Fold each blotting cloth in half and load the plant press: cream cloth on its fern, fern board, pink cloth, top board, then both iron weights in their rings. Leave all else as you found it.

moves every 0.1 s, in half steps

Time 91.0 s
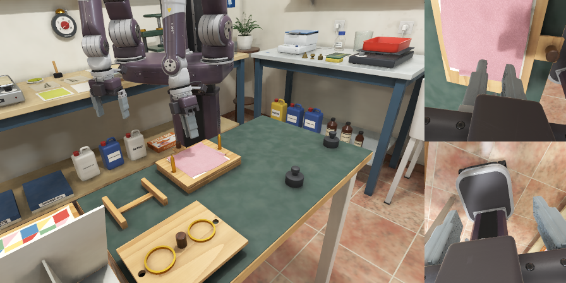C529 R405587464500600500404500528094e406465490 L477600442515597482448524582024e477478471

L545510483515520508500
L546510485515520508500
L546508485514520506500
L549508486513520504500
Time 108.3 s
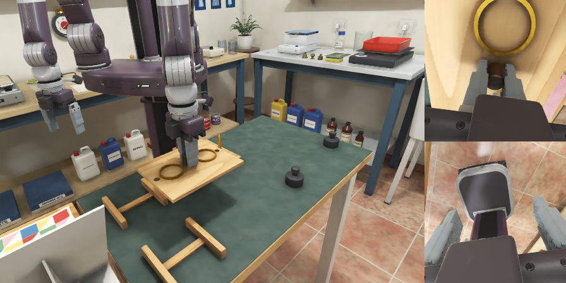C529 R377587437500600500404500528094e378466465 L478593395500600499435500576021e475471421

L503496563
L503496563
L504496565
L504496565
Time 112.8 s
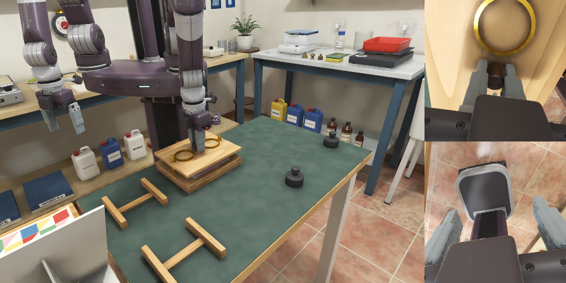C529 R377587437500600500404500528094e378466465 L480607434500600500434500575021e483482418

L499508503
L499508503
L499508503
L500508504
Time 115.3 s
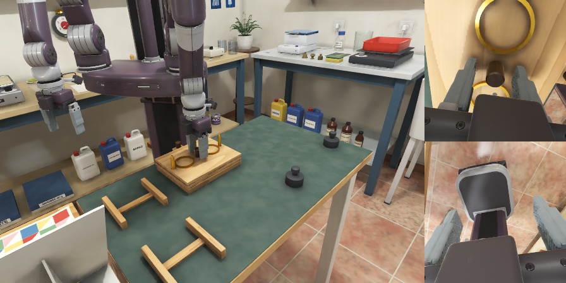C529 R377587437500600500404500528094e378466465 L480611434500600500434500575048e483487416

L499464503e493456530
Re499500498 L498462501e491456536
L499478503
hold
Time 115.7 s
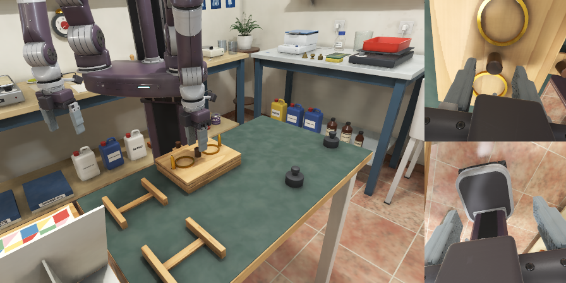C529 R377587437500600500404500528094e378466465 L480605434500600500434500575048e482479422

hold
hold
hold
L509490495
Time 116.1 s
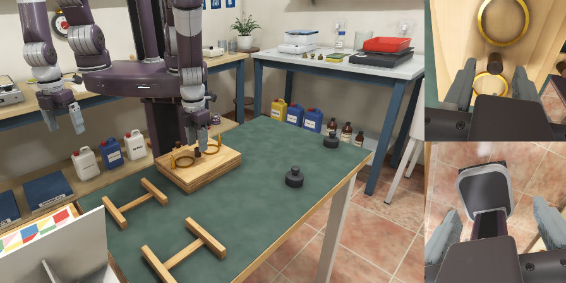C529 R377587437500600500404500528094e378466465 L480605434500600500434500575048e482479422

L520480490
L534470483
L546468476
L555478472
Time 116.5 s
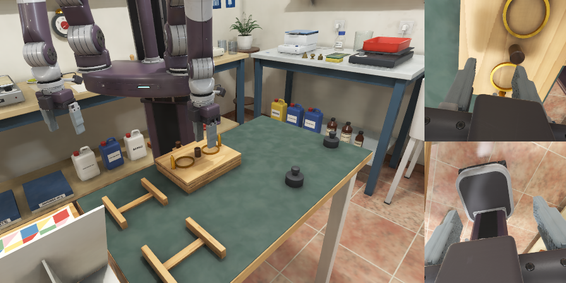C529 R377587437500600500404500528094e378466465 L488599429499600500434500575048e488473428

L560494472
L562500473
L564498476
L564496476499500498500
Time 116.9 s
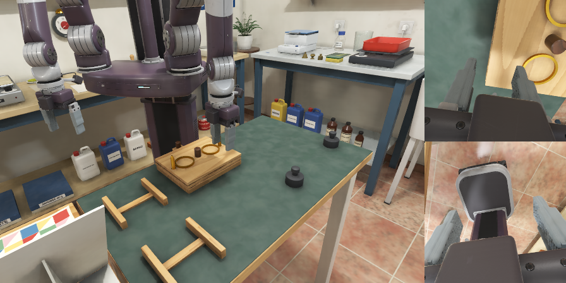C529 R377587437500600500404500528094e378466465 L502599423500600500434500575048e497472430

L566496475
L567498477
L568500479
L569502481
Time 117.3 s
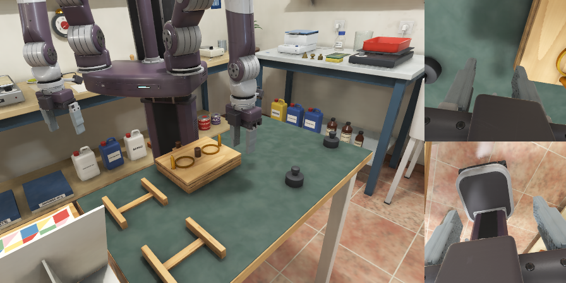C529 R377587437500600500404500528094e378466465 L516599418499600500434500575048e505474432

L567504481
L566504480
L564504481
L565504482
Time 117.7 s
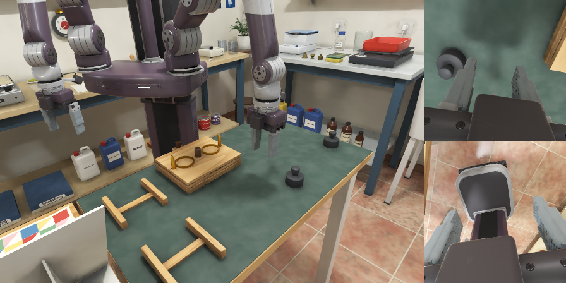C529 R377587437500600500404500528094e378466465 L531601413499600500434500575048e512478433

L565506482
L565510482
L563516483
L555520485
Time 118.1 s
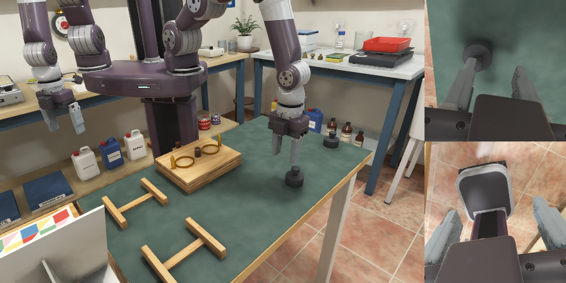C529 R377587437500600500404500528094e378466465 L545604409499600500434500575048e519485433

L545520488
L529520492
L516516496
L506508499
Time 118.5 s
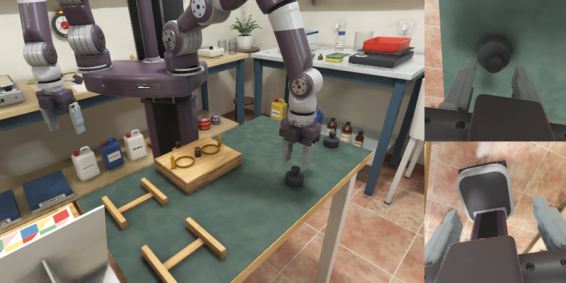C529 R377587437500600500404500528094e378466465 L551608407500600500434500575048e524491432

hold
hold
hold
L499504503
L499510503500500500495
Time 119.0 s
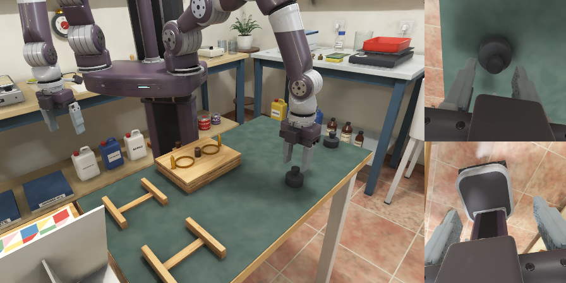C529 R377587437500600500404500528094e378466465 L551609407500600500434500575048e524492432

L499520503
L498526505
L498524505
L497520504502500499497
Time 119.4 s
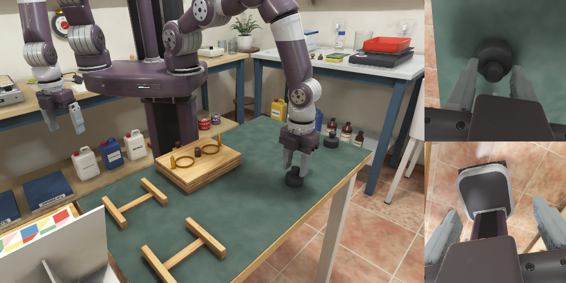C529 R377587437500600500404500528094e378466465 L551614408500600500434500575040e525496431

L496514502
L496508502
hold
hold
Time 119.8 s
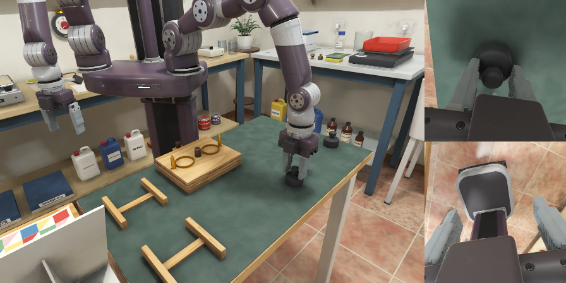C529 R377587437500600500404500528094e378466465 L551616408500600501434500575040e526498430

L499498503498500501489
hold
hold
hold
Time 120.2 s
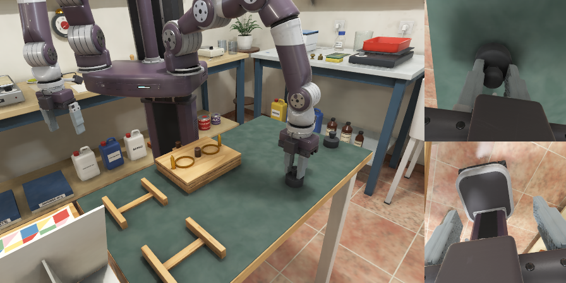C529 R377587437500600500404500528094e378466465 L551616408500600500434500575030e526498430

L499498503500500500489
hold
hold
hold
L497498504499500498490
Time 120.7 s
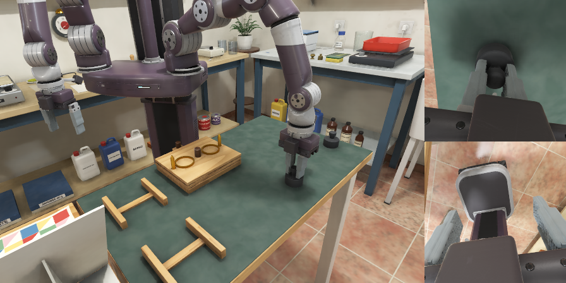C529 R377587437500600500404500528094e378466465 L551616408500600500434500575024e526498430

L497498504499500498490
L499498503500500500490
hold
hold
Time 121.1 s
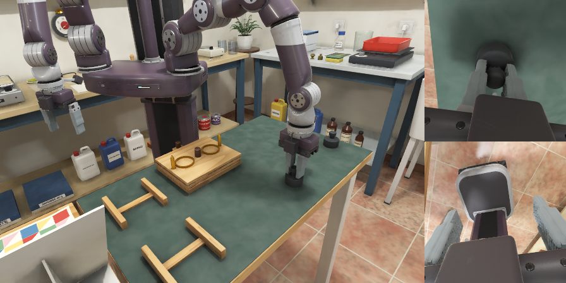C529 R377587437500600500404500528094e378466465 L551616408500600500434500575024e526498430

hold
hold
hold
L495486503
L491472505
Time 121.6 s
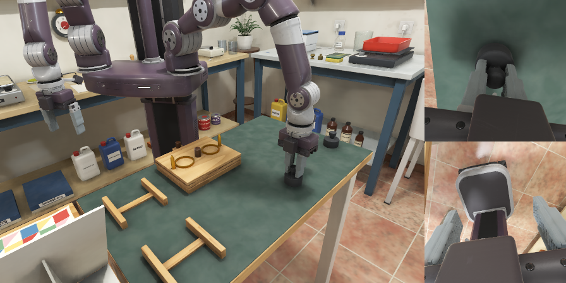C529 R377587437500600500404500528094e378466465 L551615408500600500434500575024e526497430

L485454506
L475442508
L460446509
L449458510
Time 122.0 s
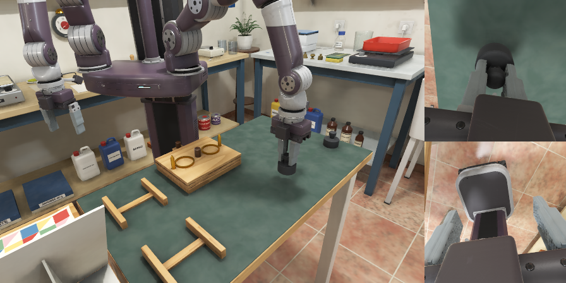C529 R377587437500600500404500528094e378466465 L544605409501600500434501575024e521487432

L443468507
L442474505
L438478507
L437482508
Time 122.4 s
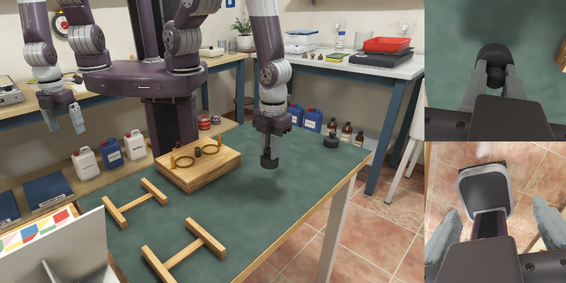C529 R377587437500600500404500528094e378466465 L531601410501600500434501575024e513480432

L435486509
L435490509
L437492508
L437492508
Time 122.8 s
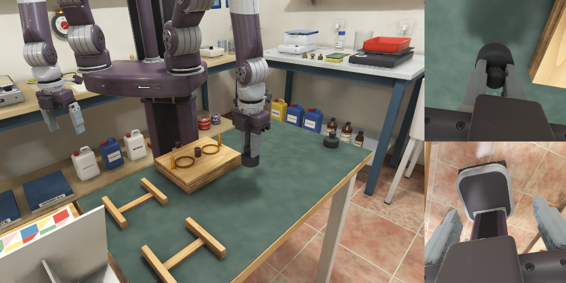C529 R377587437500600500404500528094e378466465 L518600412501600500434501575024e506476430

L437492508
L437490508
L437490508
L437492508
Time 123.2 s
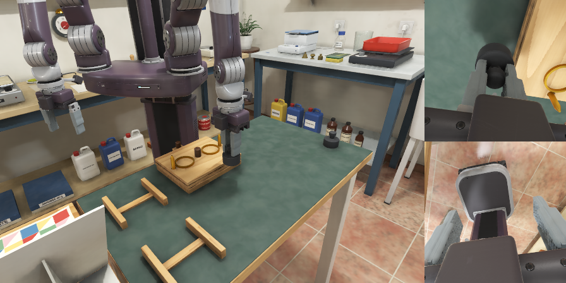C529 R377587437500600500404500528094e378466465 L504599413500600500434500575024e497474428

L436494510
L437494512
L438494514
L438496516
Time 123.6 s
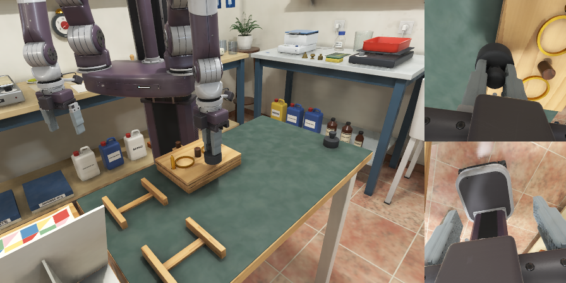C529 R377587437500600500404500528094e378466465 L491598415500600500434500575024e488472427

L438498520e453500497
L438498523502500499500
L439500525
L443504525
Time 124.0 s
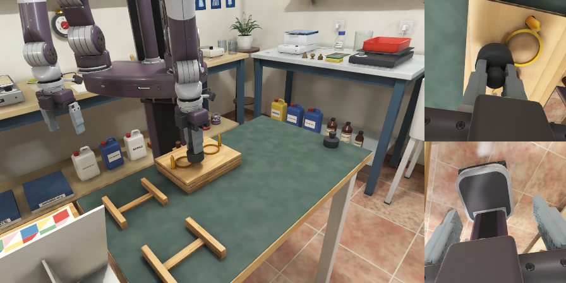C529 R377587437500600500404500528094e378466466 L478600420501600500434500575024e478472425

L451506527
L460506527
L472506524
L482506518
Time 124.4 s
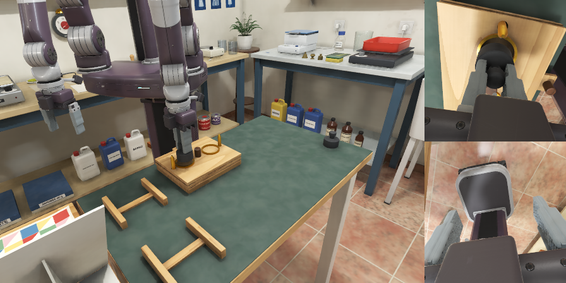C529 R377587437500600500404500528094e378466466 L470602425501600500434500575024e470474424

Le499506559
Le503502563
L499496503e504506590
Le504506590
hold
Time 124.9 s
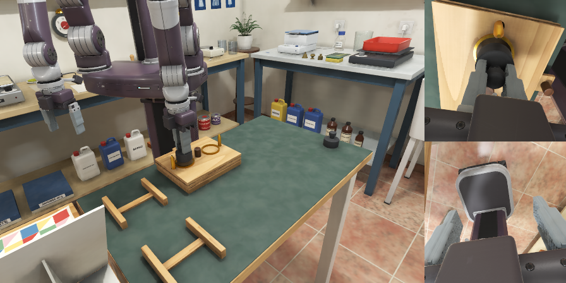C529 R377587437500600500404500528094e378466466 L470602426501600500434500575024e469475424

hold
hold
L500498500
L501500497
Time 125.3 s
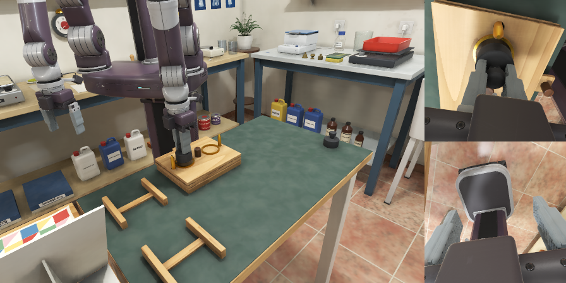C529 R377587437500600500404500528094e378466466 L469603425501600501434500575024e469475423

L501502497
L500502500
L499500503
L499500503
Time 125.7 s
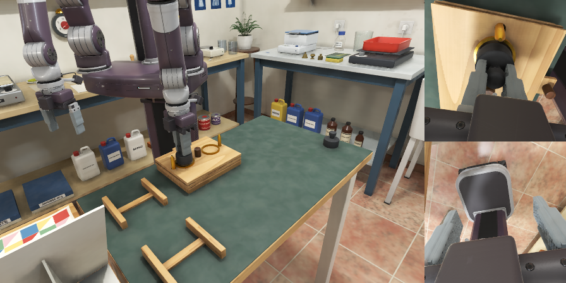C529 R377587437500600500404500528094e378466466 L470604425501600501434500575024e469477422

L500502500
L500502500
L498502501
L499502503
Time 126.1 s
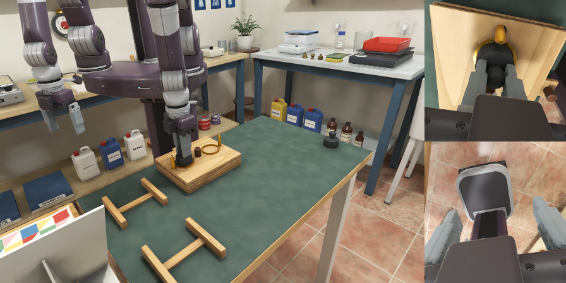C529 R377587437500600500404500528094e378466466 L469605425501600501434500575024e469478421

L499502503
L501502502
L501504502
L499496503
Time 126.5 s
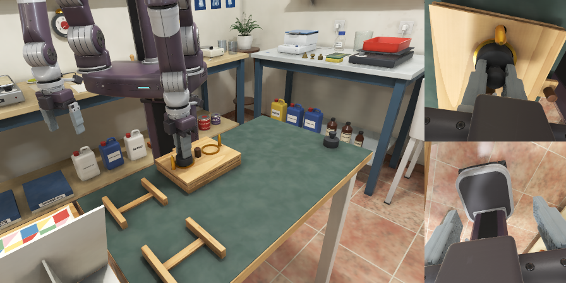C529 R377587437500600500404500528094e378466466 L470606425500600501434500575024e469479420

hold
L501498502
hold
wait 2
L498498501
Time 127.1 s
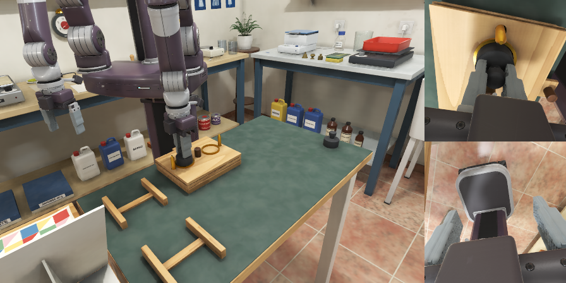C529 R377587437500600500404500528094e378466466 L470606425500600501434500575024e469479421

L498502501500500500515
L498502501500500500508
L501498502498500501510
hold
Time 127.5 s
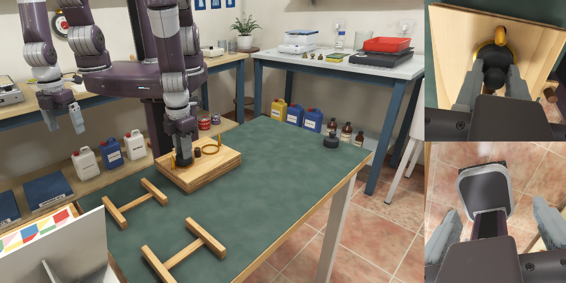C529 R377587437500600500404500528094e378466466 L469606425500600500434500575034e469479420

L499496503
L499488503
L499478503
L499466503
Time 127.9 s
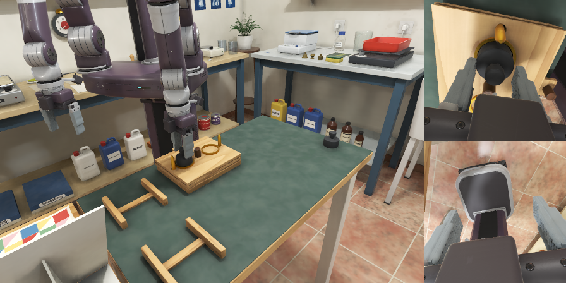C529 R377587437500600500404500528094e378466466 L469604425500600500434500575048e469477422

L498460501
Re499500498 L498472501e499474532
hold
hold
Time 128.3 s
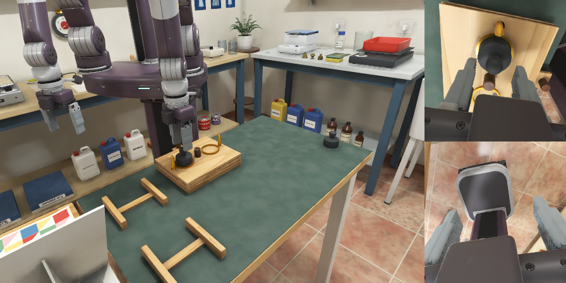C529 R377587437500600500404500528094e378466465 L469598425500600500434500575048e469471428

hold
hold
hold
L516492501
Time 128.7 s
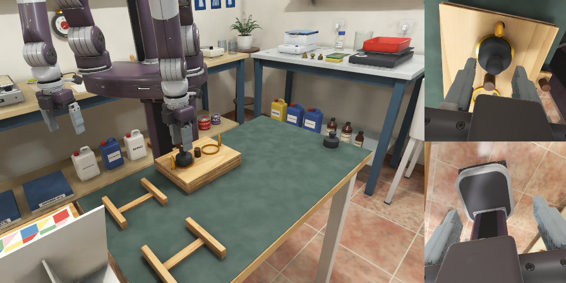C529 R377587437500600500404500528094e378466465 L469598424500600500434500575048e469471428

L533486499500498500500
L555482499e548484511
L576480499499496498500e561482514
Re500502504 L587486503499494498500e571488515
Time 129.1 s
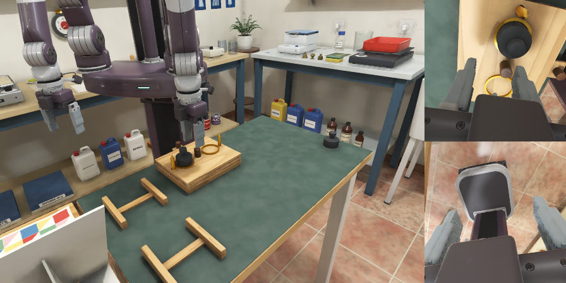C529 R377587437500600500404500528094e378466465 L481595424500600500433500574048e480468431

Re501504511 L588492509499492498500e572496513
L587496516500492500500
L584498520499494498500
L570498518499494498500
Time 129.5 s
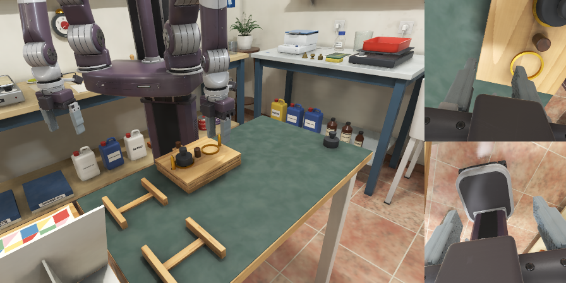C529 R377587437500600500404500528094e378466466 L499595427500600500429500571048e496469434

L557496511
L548494507500496500500
L550494510500494500500
L561494514500494500500
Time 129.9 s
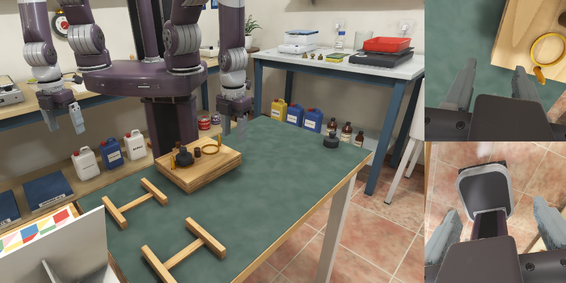C529 R377587437500600500404500528094e378466466 L510595430500600500427500568048e504469438

L569494516500494500500
L576496522499494498500
L582500528499494498500
L583500530500494500500
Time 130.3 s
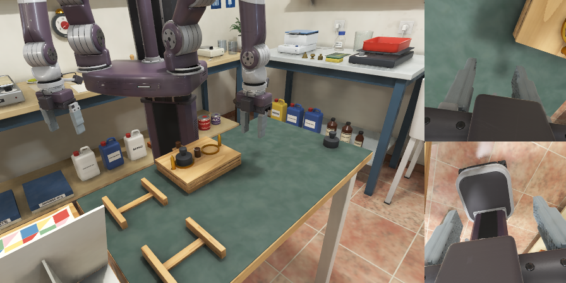C529 R377587437500600500404500528094e378466466 L526595434500600500424500565048e513470445

L582502528501492497500
L583502527501492497500
L586502528501494497500
L585500530501494497500
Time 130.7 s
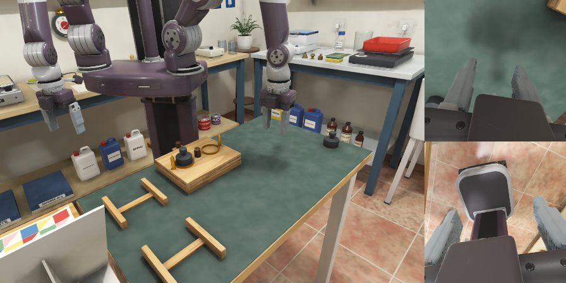C529 R377587437500600500404500528094e378466466 L544596440500600500421500561048e523474452

L583502530501494497500
L583504530499492498500
L583508531500492500500
L582510532502494499500
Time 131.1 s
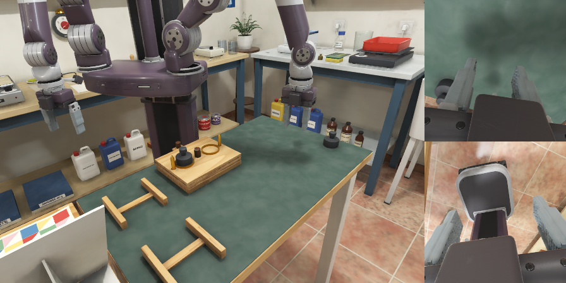C529 R377587437500600500404500528094e378466466 L562597446499600500418500557048e531479458

L582508532501494497500
L580510533501492497500
L579512536501492497500
L580516533501494497500
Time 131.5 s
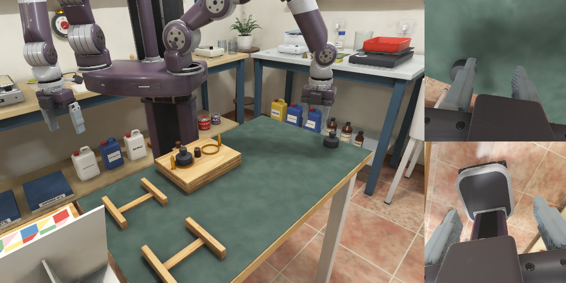C529 R377587437500600500404500528094e378466466 L580600453499600500415499552048e538488463

L578516530499494498500
L567522526499494498500
L557526523501494497500
L540526517
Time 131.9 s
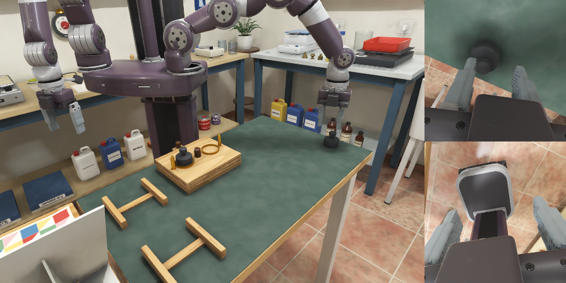C529 R377587437500600500404500528094e378466466 L595605459499600500413499549048e545500467

L527520513
L513512507
hold
L500498500
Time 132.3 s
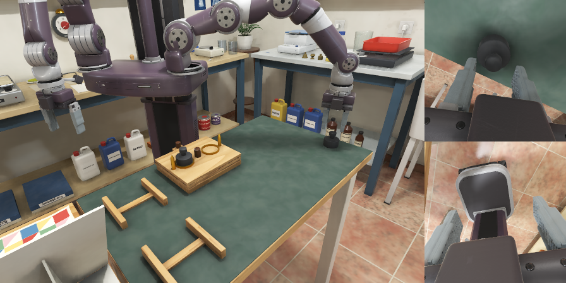C529 R377587437500600500404500528094e378466466 L599608461500600500413500548048e547505468

hold
hold
L498504501
L498510501500498500495
L498518501
